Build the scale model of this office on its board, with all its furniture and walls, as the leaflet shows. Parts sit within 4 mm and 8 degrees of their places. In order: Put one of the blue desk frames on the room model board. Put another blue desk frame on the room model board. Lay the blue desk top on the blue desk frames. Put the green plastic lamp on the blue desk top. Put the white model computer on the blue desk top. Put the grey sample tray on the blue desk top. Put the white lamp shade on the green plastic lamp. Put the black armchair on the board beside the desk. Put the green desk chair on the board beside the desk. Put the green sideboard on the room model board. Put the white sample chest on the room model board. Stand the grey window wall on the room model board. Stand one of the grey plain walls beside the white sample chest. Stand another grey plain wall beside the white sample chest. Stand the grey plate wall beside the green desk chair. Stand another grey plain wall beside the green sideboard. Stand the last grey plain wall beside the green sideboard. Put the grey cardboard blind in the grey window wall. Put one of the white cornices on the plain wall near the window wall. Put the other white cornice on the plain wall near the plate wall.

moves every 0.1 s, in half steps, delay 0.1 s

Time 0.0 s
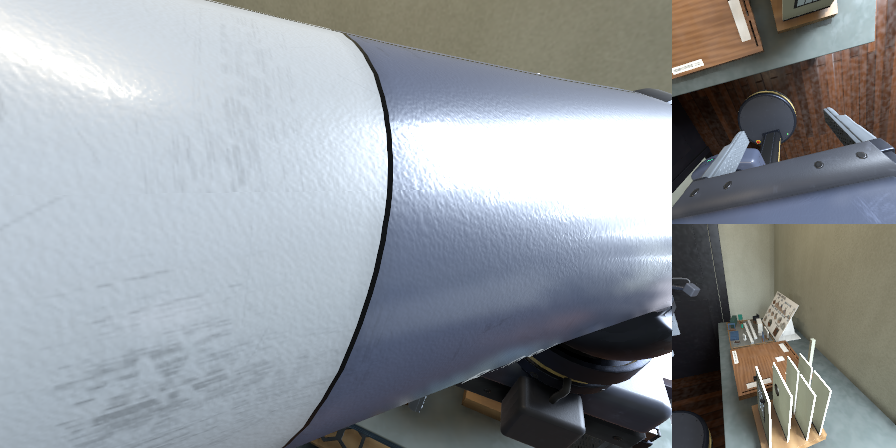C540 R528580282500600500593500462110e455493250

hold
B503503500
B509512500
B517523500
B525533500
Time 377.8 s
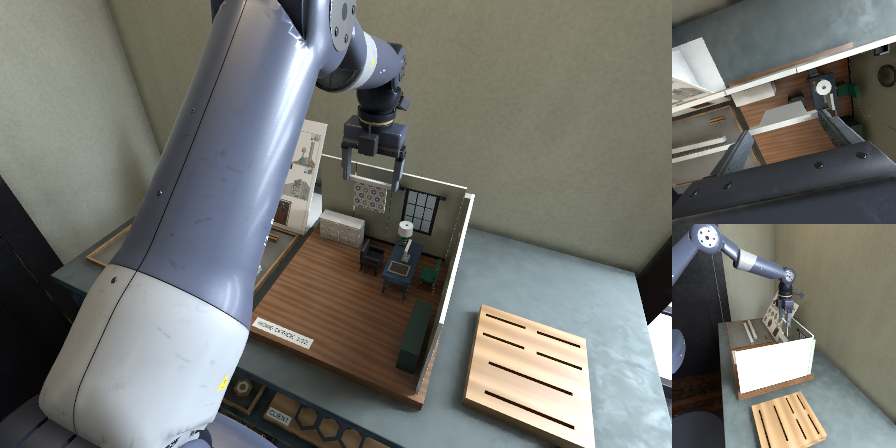C540 R520604407500600500591500459094e489513335

R574502475
R568502477
R558500478
R550498480
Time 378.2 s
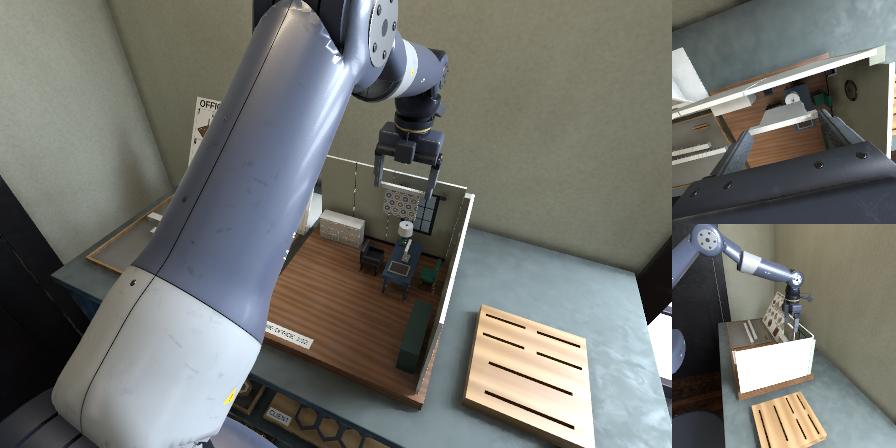C540 R535605402499600500591501459094e496516333

R535498485
R523498490
R510498495
hold
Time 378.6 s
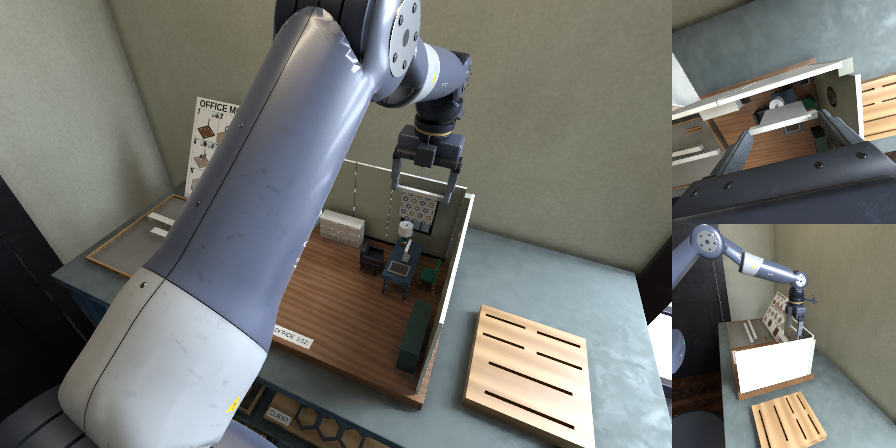C540 R540605400500600500591500459094e499516332

hold
hold
hold
R498498498
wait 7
R502500504
R505502510
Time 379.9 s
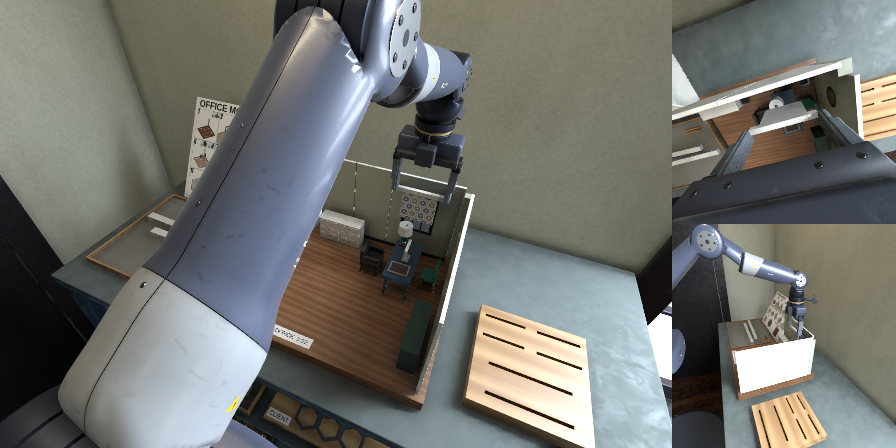C540 R540605400500600500591500459094e499517333

R509506519
R510506523
R510508525
R508508525
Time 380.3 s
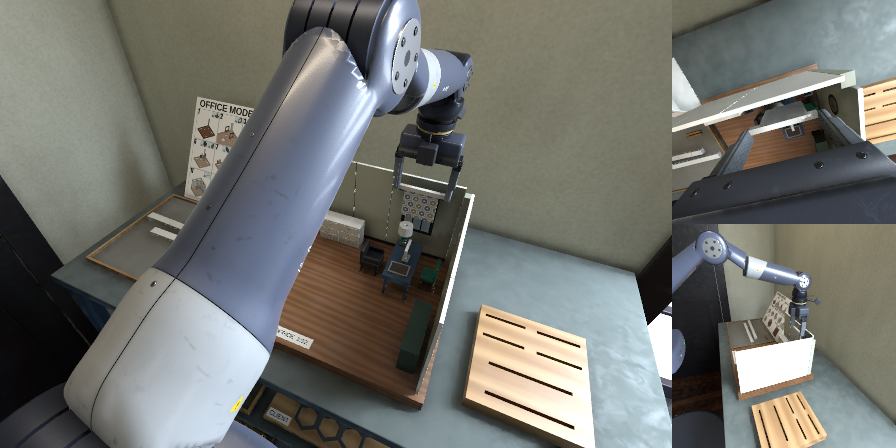C540 R542606405500600500591500459094e501523336

R506506521
R507502515
R504500506
hold
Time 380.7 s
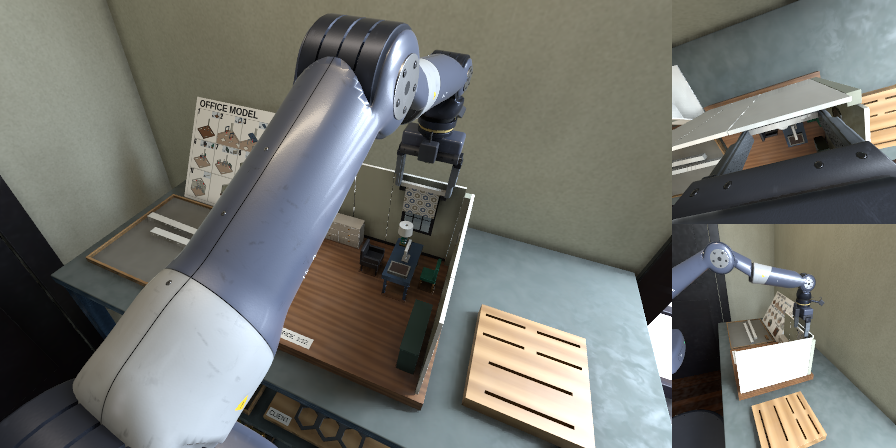C540 R544608409500600500591500459094e502529339

hold
R500498498
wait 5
R502502502498498500500
R504504504
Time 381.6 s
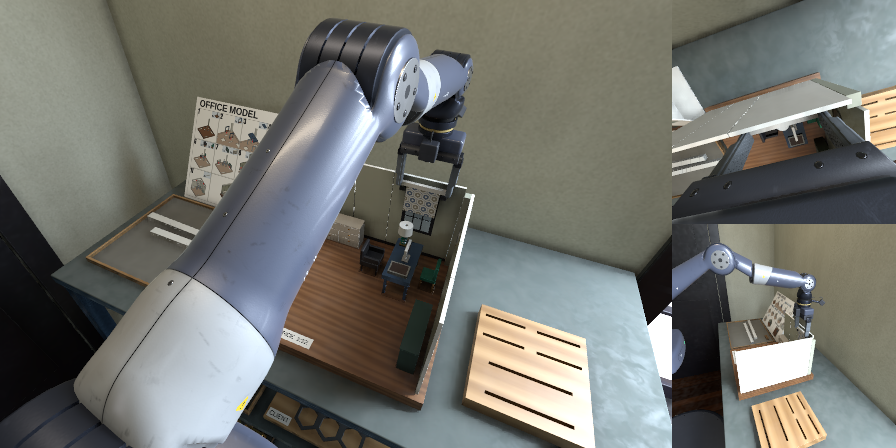C540 R544608409500600500591500459094e502530339

R502502504
hold
hold
hold
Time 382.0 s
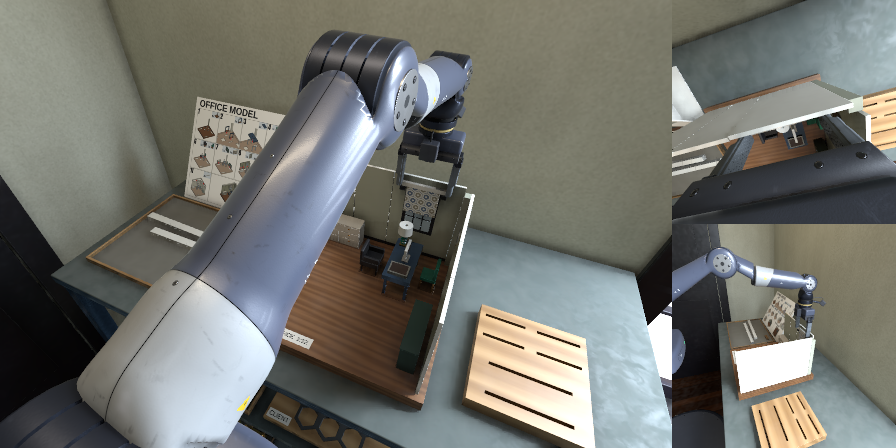C540 R544609410500600499591500460094e502531340

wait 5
R500502498
R500506496
R500508496
R500504496
R500502498
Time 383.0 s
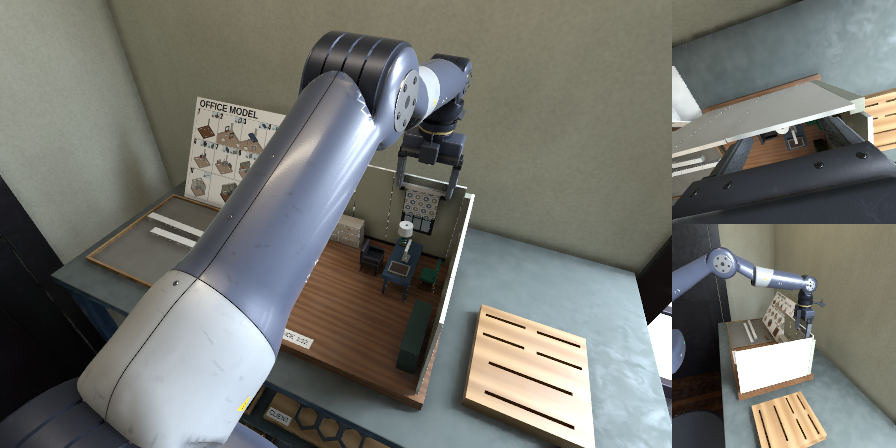C540 R545610410500600499591500460094e502531340

R500502498
hold
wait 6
R498500496500500500514
R498498496500500500510
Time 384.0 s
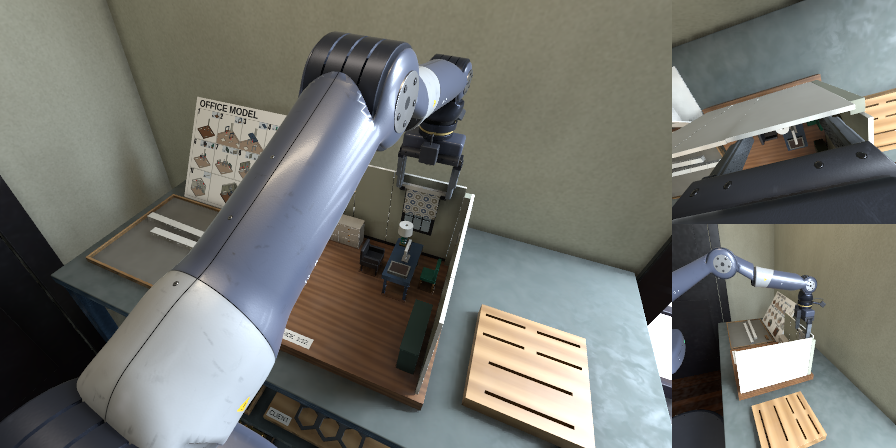C540 R545610410500600499591500460094e502531340

hold
hold
R500498498
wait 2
R498492494
R497484488
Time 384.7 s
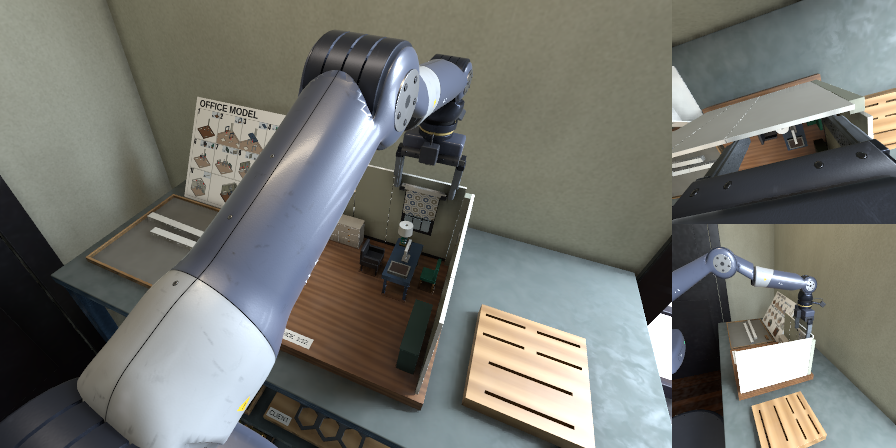C540 R544610410500600499591500460104e502531339

R492482479
R488482473
R486482469
R488482469
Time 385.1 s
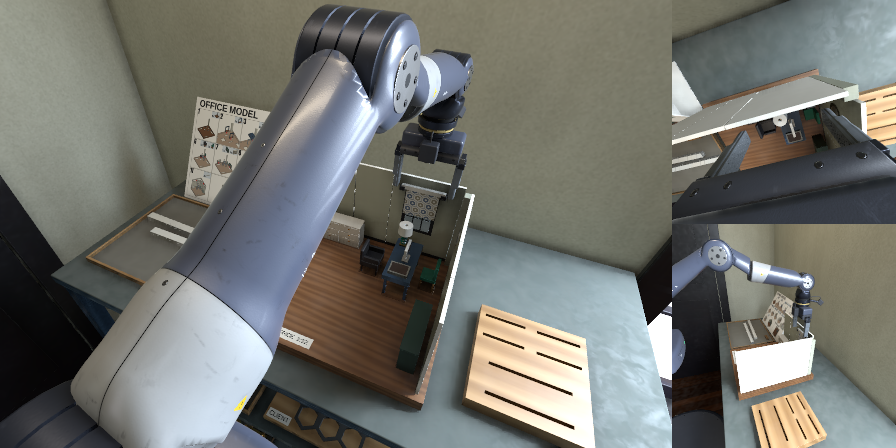C540 R542606404500600499591500460104e500522335

R490486473
R492490479
R493494487
hold
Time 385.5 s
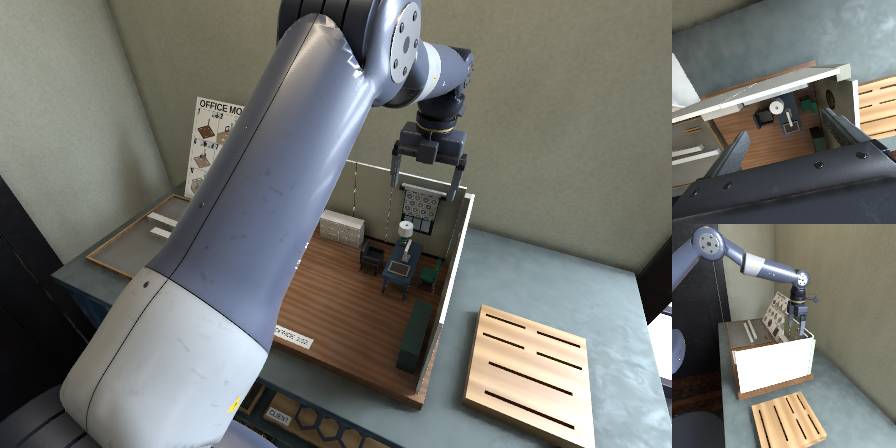C540 R540604400500600499591500460104e499517332

hold
hold
R500498498
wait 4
B500504500
B501515500
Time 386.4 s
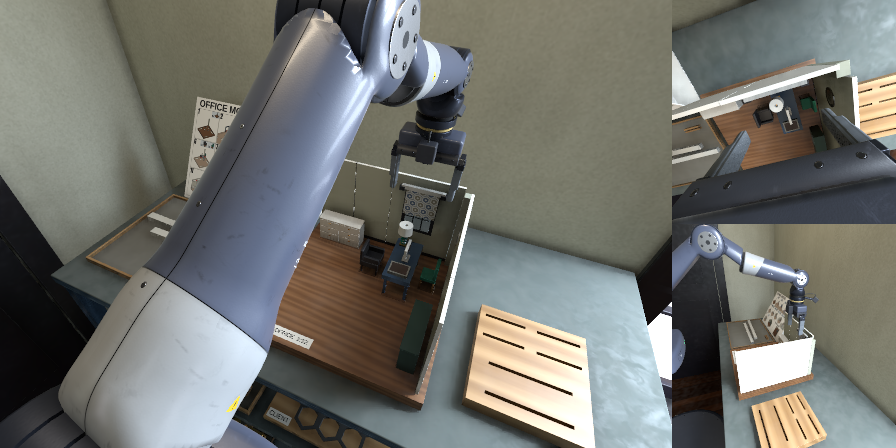C540 R540604400500600499591500460104e498517333

B501529499
B501535499
B501530499
B501516500
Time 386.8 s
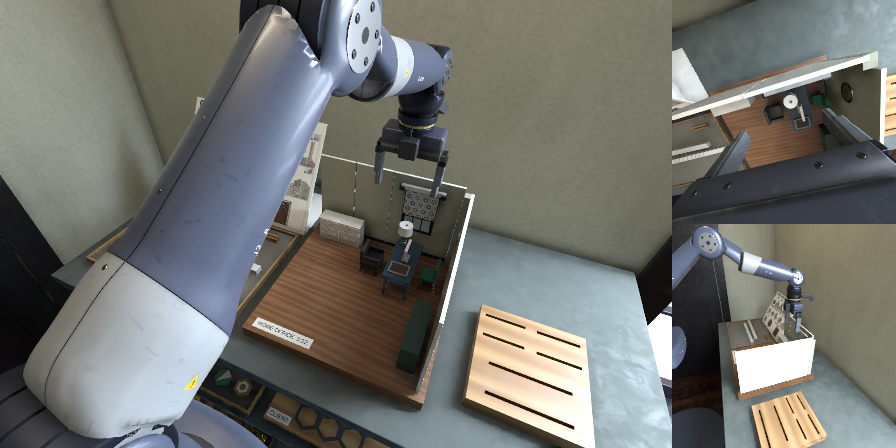C540 R527604406500600499591500459104e487517338

hold
hold
hold
hold
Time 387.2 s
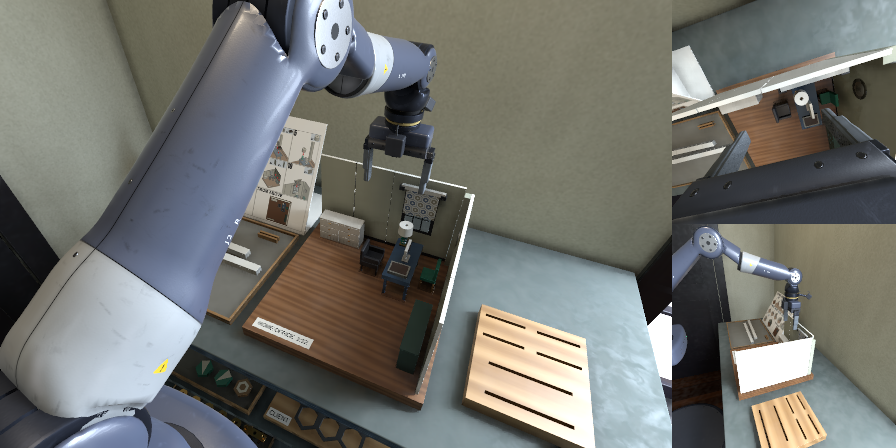C540 R528604406500600499591500459104e486517338

hold
hold
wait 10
R498498498500500500496
R486502499500494500500
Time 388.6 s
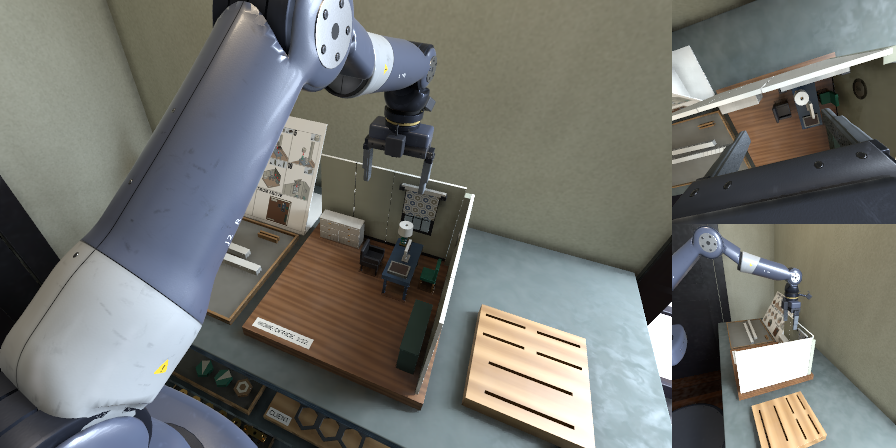C540 R527604406500600499591500459104e486517338

R470506500500488500500
R454510503500482500496
R442512504500476500500
R429512507502472500496
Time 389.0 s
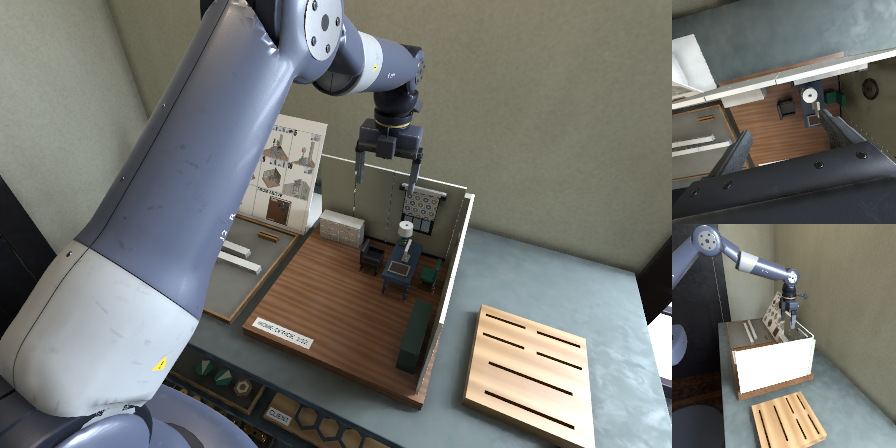C540 R518606407500600499596500472096e481514339

R421508506502468500500
R419508506500468500496
R421508506500468500500
R421514506500468500496
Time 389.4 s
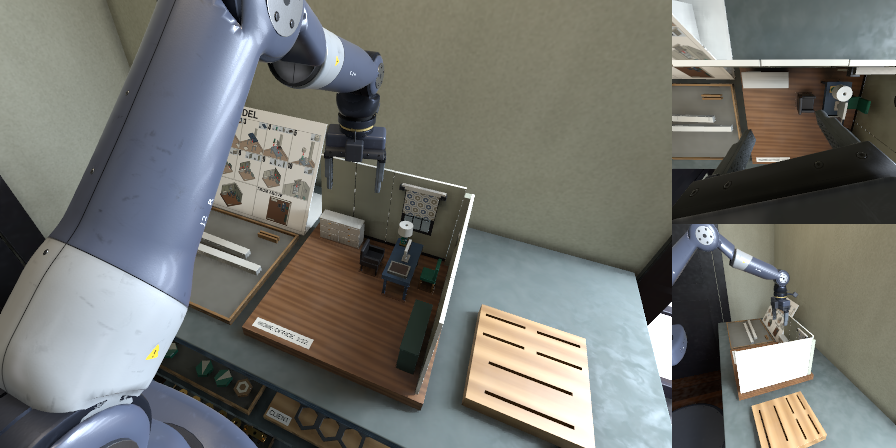C540 R502608409500600500600500493088e472510340

R423518504500468500500
R426518500502468502496
R426516498502468502500
R424516496500468500496
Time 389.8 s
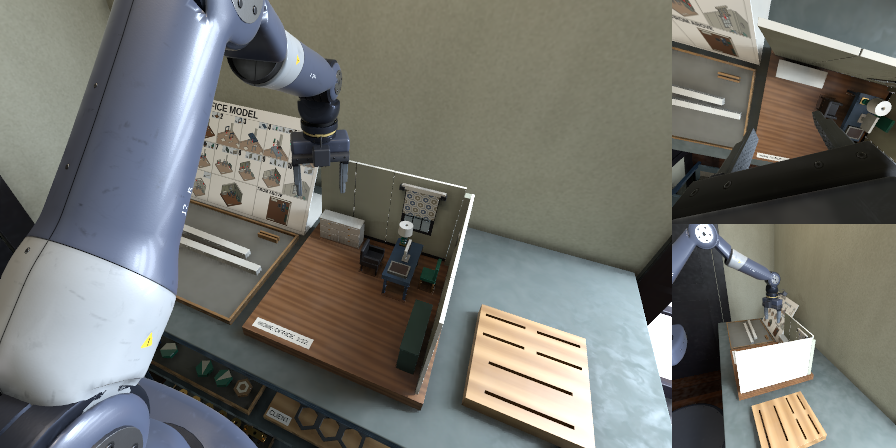C540 R483613410500600500598500521080e465509341

R424518498500470500500
R424522500500468500496
R426526502500468500500
R423534504500468502496
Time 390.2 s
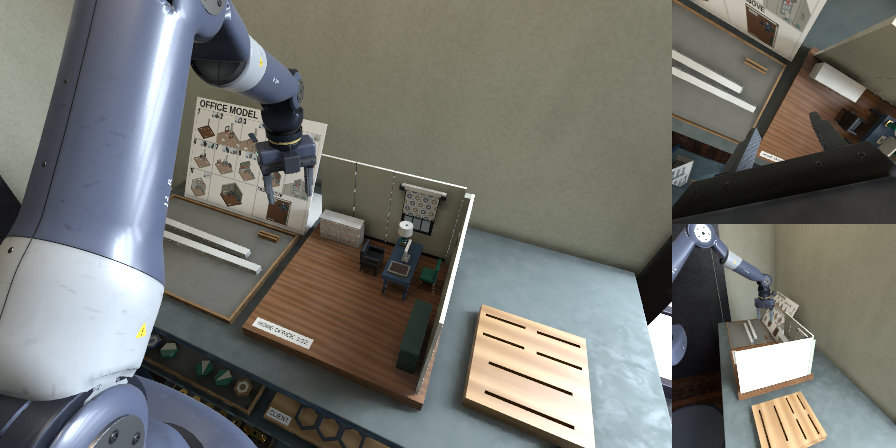C540 R467618411501600500590500544072e456509343

R423538504500468502500
R425536504502468500496
R426534502502468500500
R426536502500468500496
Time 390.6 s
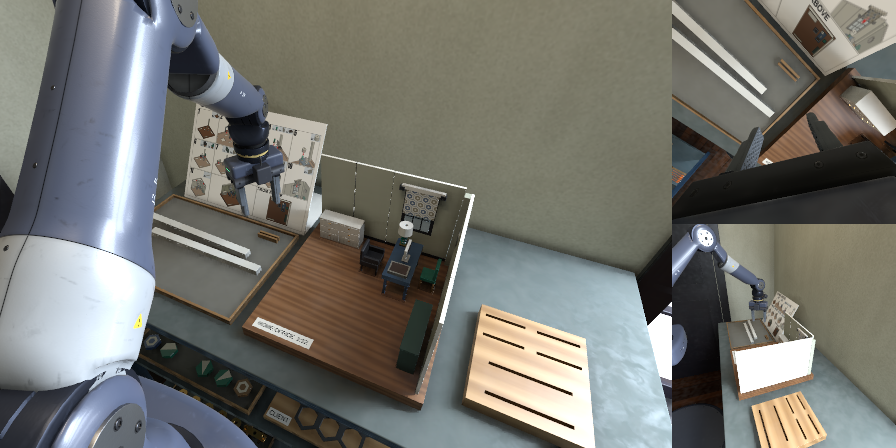C540 R452625413500600500578500562064e448513347

R426538500500470502500
R428540503502470502496
R428542503502468500500
R426540498500468500496
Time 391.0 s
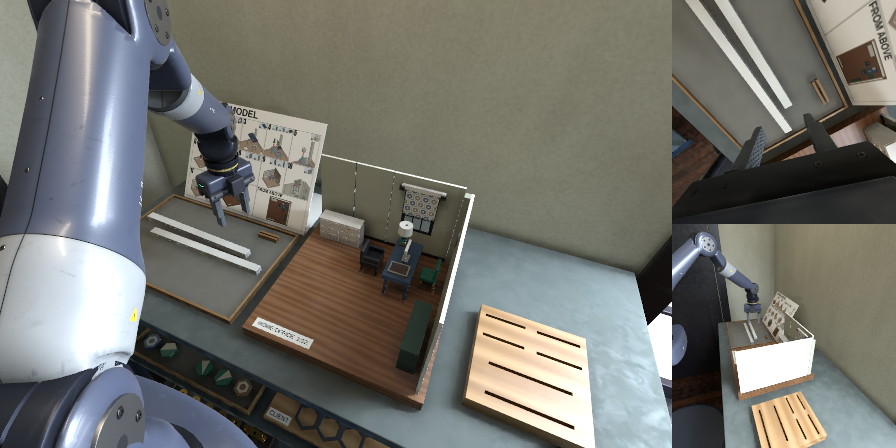C540 R435634414500600500561500579056e439520351

R426540498500470500500
R440546500500476500496
R454550503500484502500
R472546504502492502496
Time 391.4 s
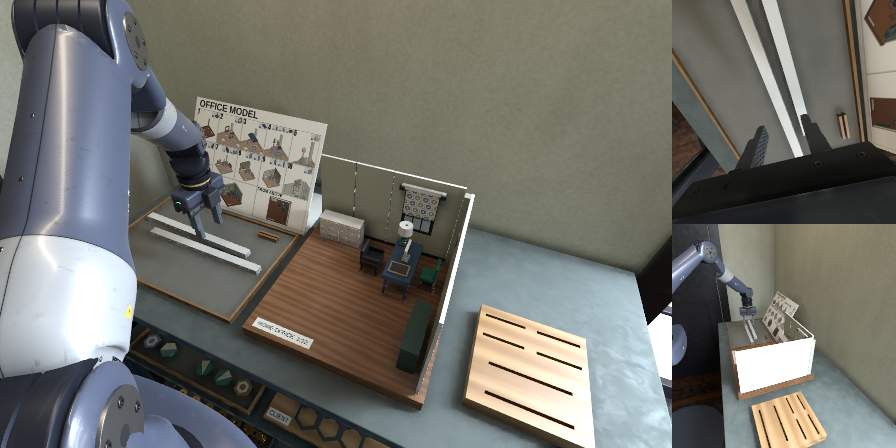C540 R420645414500600500543500590048e431528355

R486536503
R496518502500500500496
hold
R500498498500500500496
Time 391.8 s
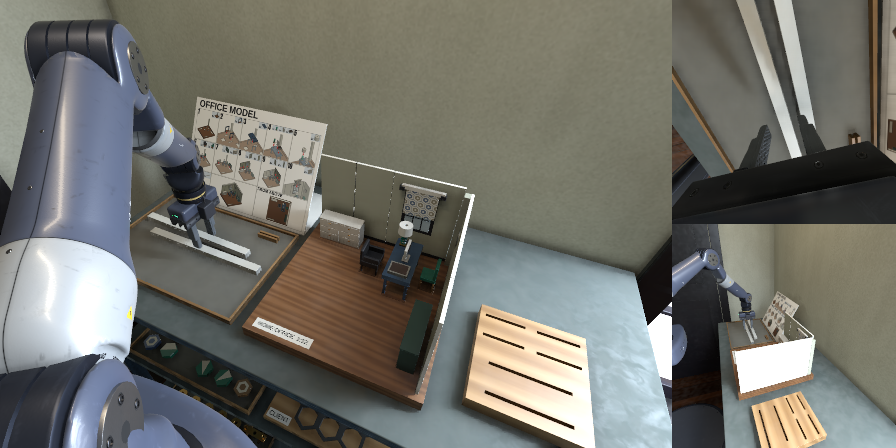C540 R417651415500600500541500591040e429533357

hold
R500498496502500500496
hold
R500498498500500500496
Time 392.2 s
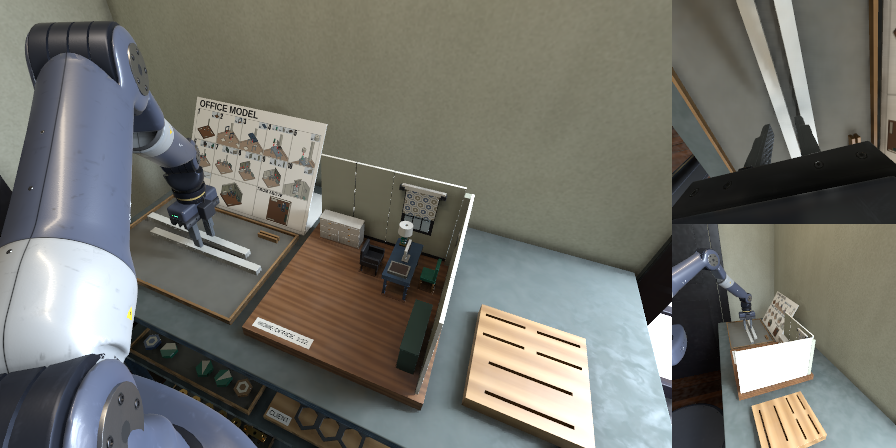C540 R417652415500600500541500591032e429532356

hold
hold
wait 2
R500508498
R500520496
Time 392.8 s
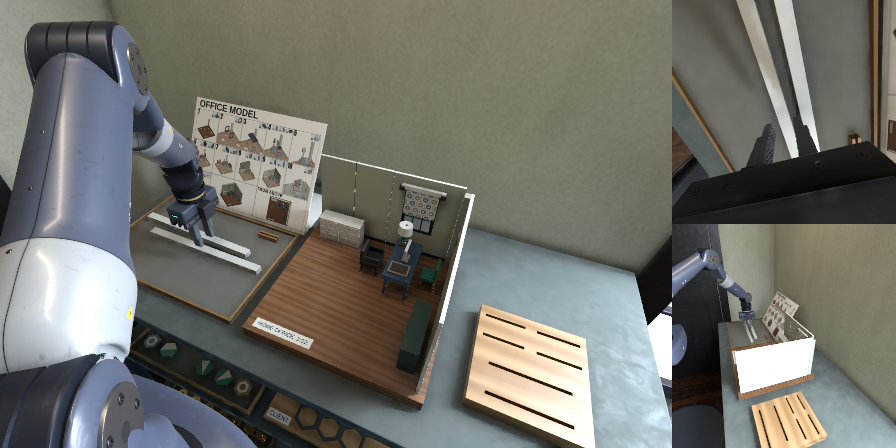C540 R417652415500600500541500591028e429533357

R500534496
R498540498
R498536500
R500526500
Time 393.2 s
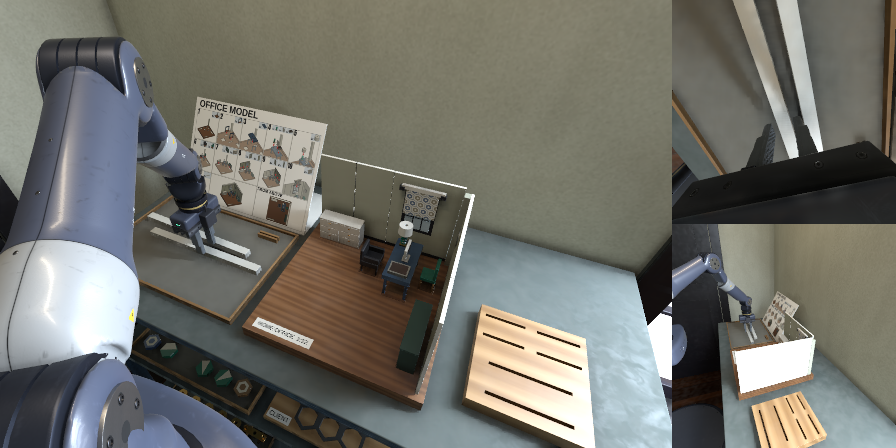C540 R417660415500600500541500591028e428539359

R502512498
hold
hold
hold
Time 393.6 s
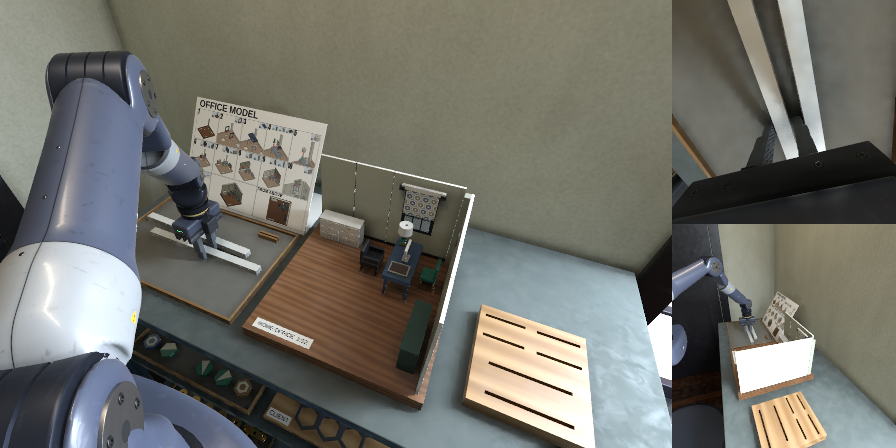C540 R417662415500600500541500591028e428541359

hold
hold
R502498498
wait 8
R502498498500502500491
hold
hold
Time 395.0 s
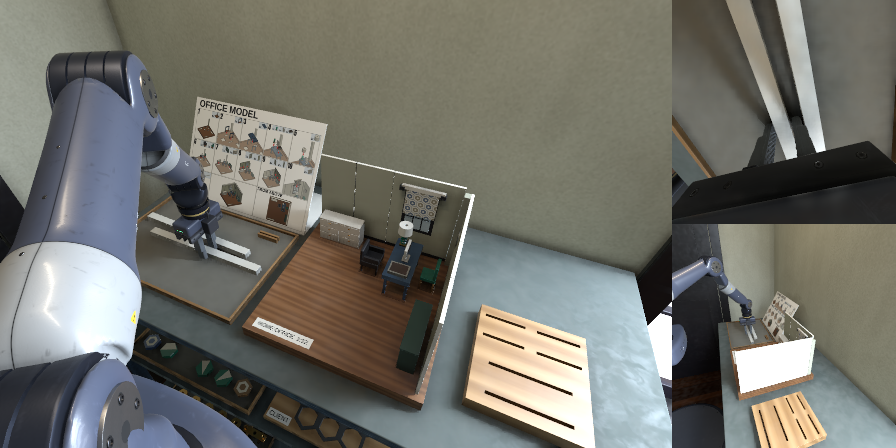C540 R417662415500600500542500591020e428541359

R500498498500500500491
hold
hold
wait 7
R500486498
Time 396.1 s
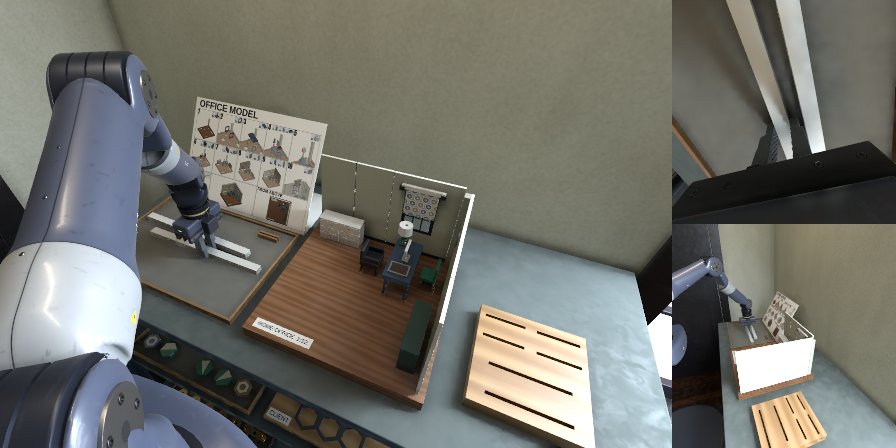C540 R417662415500600500542500591019e428541359

R500474496
R500460496
R500450498
R502436498
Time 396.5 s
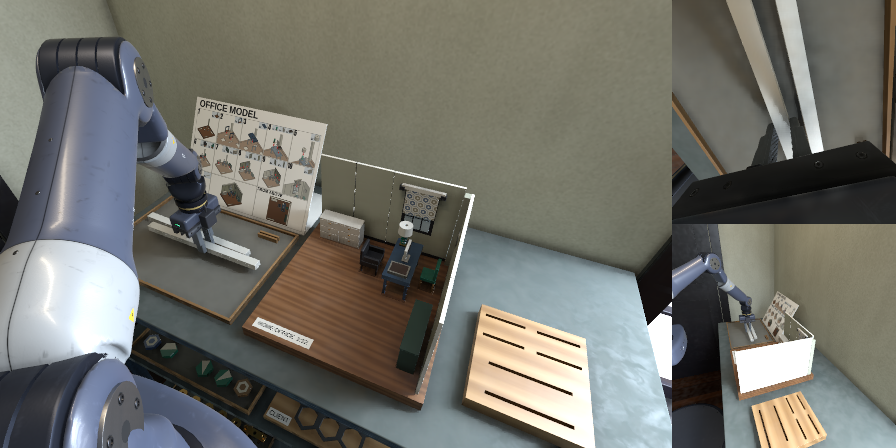C540 R417653415500600500542500591019e429535357

R508428497
R528432496
R548440498
R558444496
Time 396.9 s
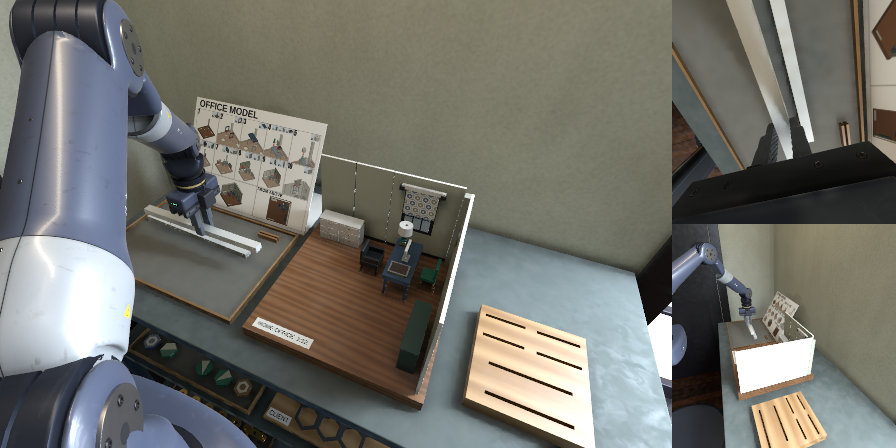C540 R423640415500600500542500591019e433524353

R560444496
R560448496500498500500
R558450498
R558448498
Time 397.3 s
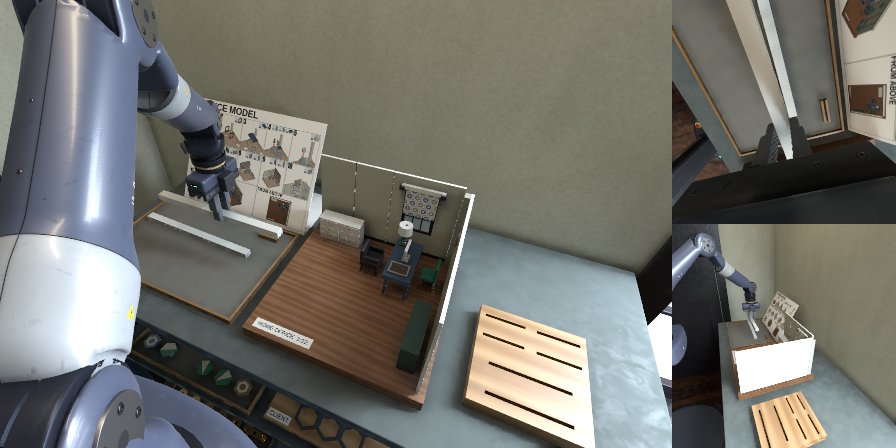C540 R436629414500600500541500591019e441516349

R560444496
R560446498
R558448500
R560448500
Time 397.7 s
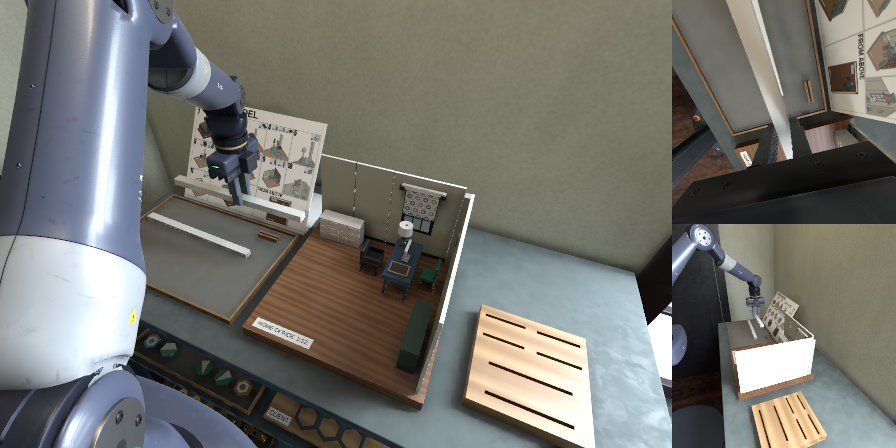C540 R450616415500600500541500591019e447510345

R562450501
R562450499
R562452497
R566460497
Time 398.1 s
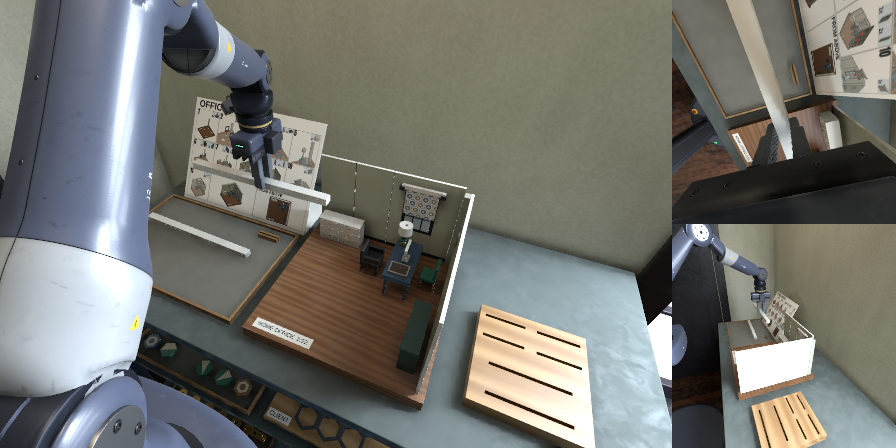C540 R462607415500600500541500591019e454506341

R574472500
R578482500
R582488500
R580488500
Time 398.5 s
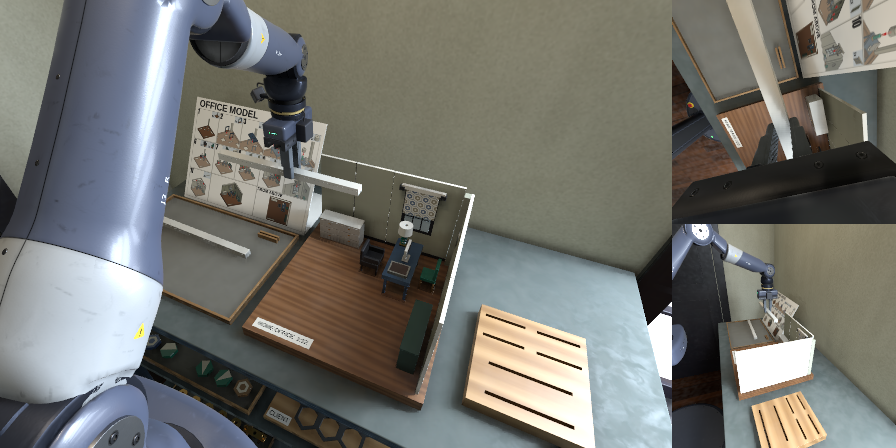C540 R479602415500600500541500591019e462507340

R578488498
R576486498
R578486500
R580488502
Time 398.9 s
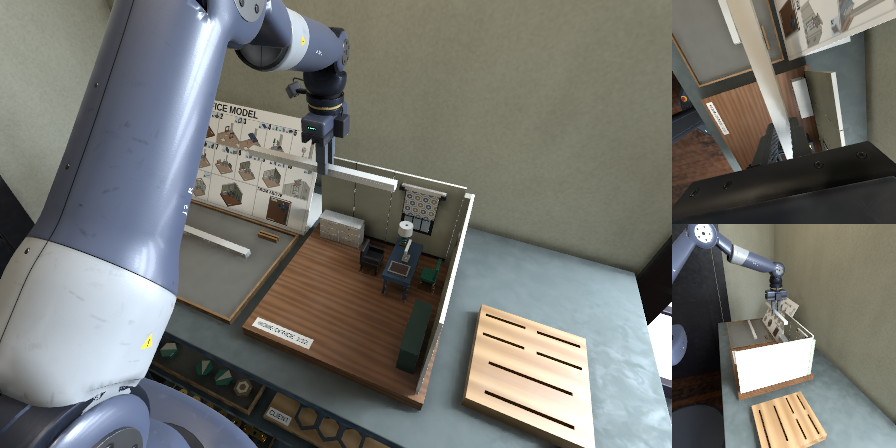C540 R497600415500600500541500591019e470510341

R578490502
R578492502
R576492504
R576494506
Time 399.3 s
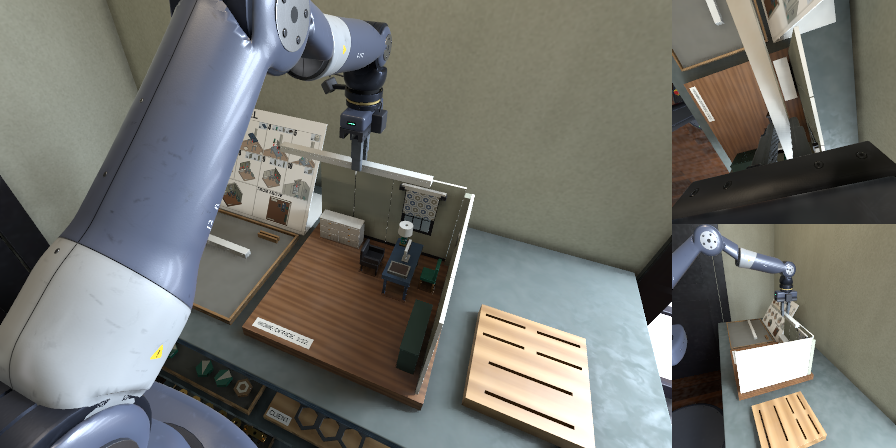C540 R514598416500600500541500591019e479517342

R574496508
R563502513
R549508516
R535512513
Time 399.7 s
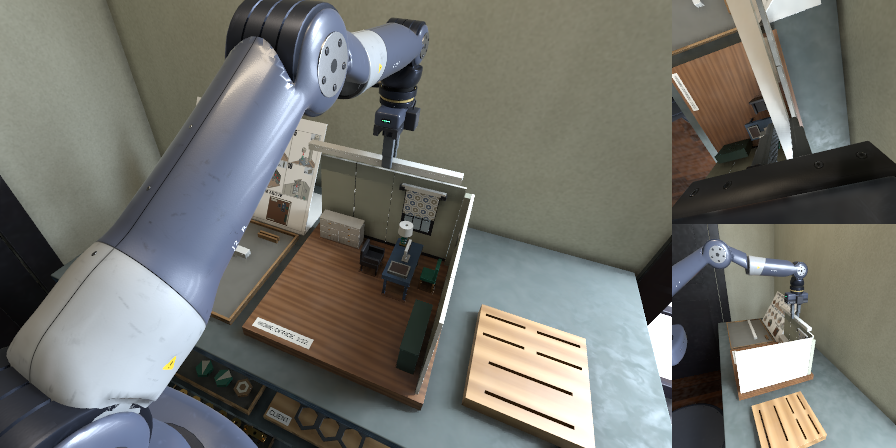C540 R528599419500600500541500591019e487529346

R525510508
R512504503
R502500500
hold
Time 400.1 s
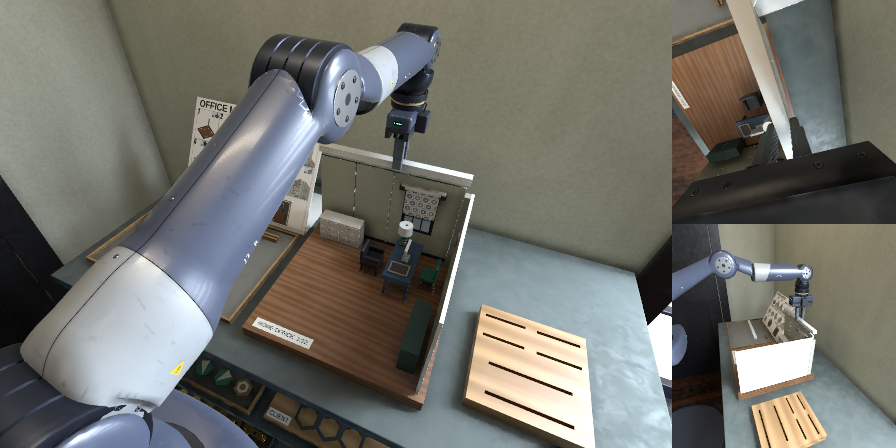C540 R531600420500600500541500591019e489534347

hold
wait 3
R498500496
hold
hold
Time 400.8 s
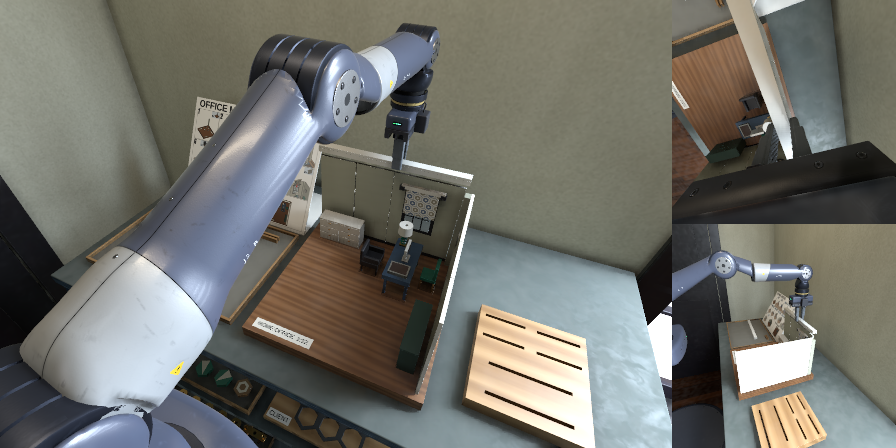C540 R531600420500600500541500591019e489533347

hold
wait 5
R498502498
R496506498
R496508496
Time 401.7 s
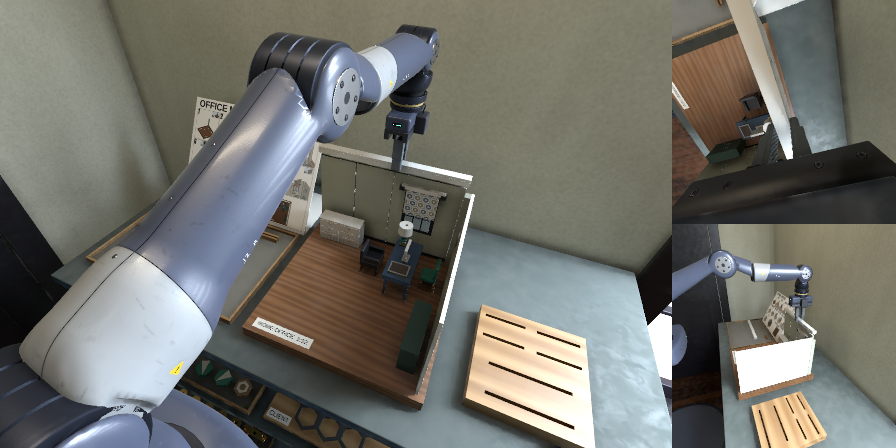C540 R531601420500600500541500591019e489533347

R496506496
hold
hold
R500498498
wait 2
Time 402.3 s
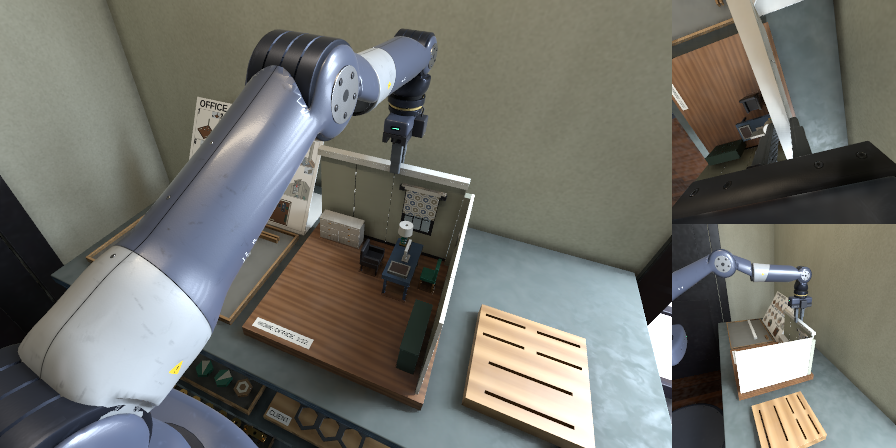C540 R531602420500600500541500591019e488533347

hold
hold
hold
hold
hold
hold
R500500498
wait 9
R500498496
hold
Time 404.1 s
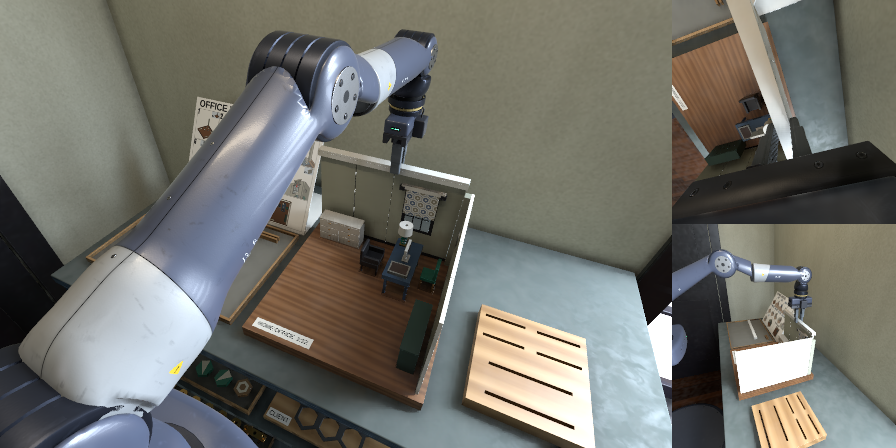C540 R531603420500600500541500591019e488533347

hold
R500500498
R502502498
R502504498
R500504496
